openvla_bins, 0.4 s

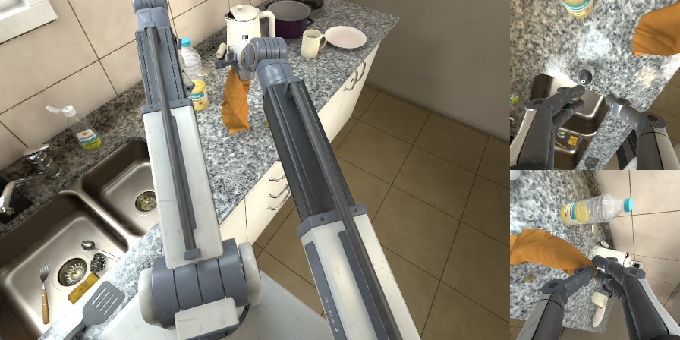R -55 -302 770, -32 -28 90, -21 -91 -36, 0, tips 0 -6 146, 12 4 147, -12 5 148. L -224 -216 783, 0 57 82, 96 24 -17, 28, tips 0 23 146, 12 -22 147, -12 -22 146. Camera 1634, 0 -57 -82

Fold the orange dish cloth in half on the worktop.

128 128 128 128 128 128 0 128 128 128 128 128 128 128 128 128 128 128 128 128 128 128 57 128 128 128 128 128 128 128 128 128
